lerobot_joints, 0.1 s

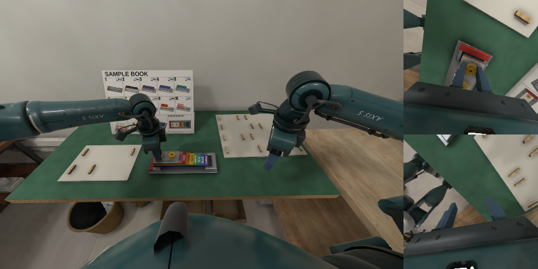R joints 78 68 -67 133 -86 101 11, 327 -253 1028, 0 0 -100, 80 -60 0, 66. L joints 94 30 -103 98 -88 79 -19, 457 102 945, 0 1 -100, 100 5 0, 25. Torso joints 421. Base. Camera 111 -12 1354, 72 -11 -68, -16 -99 0
{"right_j1.pos": 77.5, "right_j2.pos": 68.0, "right_j3.pos": -67.3, "right_j4.pos": 132.7, "right_j5.pos": -85.7, "right_j6.pos": 101.3, "right_j7.pos": 10.9, "right_grip.pos": 60, "left_j1.pos": 93.7, "left_j2.pos": 29.7, "left_j3.pos": -102.5, "left_j4.pos": 98.2, "left_j5.pos": -88.4, "left_j6.pos": 79.3, "left_j7.pos": -19.2, "left_grip.pos": 23, "t1.pos": 421.5, "forward.pos": 0.0, "left.pos": 0.0, "turn_left.pos": 0.0}

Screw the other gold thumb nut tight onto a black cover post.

{"right_j1.pos": 77.5, "right_j2.pos": 68.0, "right_j3.pos": -67.3, "right_j4.pos": 132.8, "right_j5.pos": -85.8, "right_j6.pos": 101.2, "right_j7.pos": 10.9, "right_grip.pos": 60, "left_j1.pos": 93.1, "left_j2.pos": 29.8, "left_j3.pos": -101.8, "left_j4.pos": 98.6, "left_j5.pos": -88.8, "left_j6.pos": 79.5, "left_j7.pos": -44.4, "left_grip.pos": 19, "t1.pos": 421.6, "forward.pos": 0.0, "left.pos": -0.1, "turn_left.pos": 0.0}
